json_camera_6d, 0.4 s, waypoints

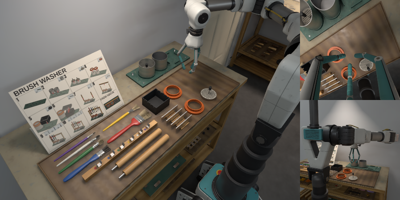R 202 -163 1154, -2 69 72, 96 22 -18, 34, tips 0 -23 199, 20 12 200, -20 11 200. Base. Camera 851, 2 -70 -72
{"arm": {"position": [0.202, -0.163, 1.154], "rotation": [0.287, -0.689, 0.665, 0.958, 0.223, -0.182], "gripper": 0.034, "thumb": [0.000, -0.023, 0.199], "index": [0.020, 0.012, 0.200], "middle": [-0.020, 0.011, 0.200]}, "base": [0.000, 0.000, 0.000]}

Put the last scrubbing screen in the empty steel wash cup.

{"arm": {"position": [0.310, -0.116, 1.121], "rotation": [0.288, -0.684, 0.670, 0.958, 0.216, -0.190], "gripper": 0.034, "thumb": [0.000, -0.024, 0.200], "index": [0.020, 0.012, 0.200], "middle": [-0.020, 0.011, 0.200]}, "base": [0.000, 0.000, 0.000]}
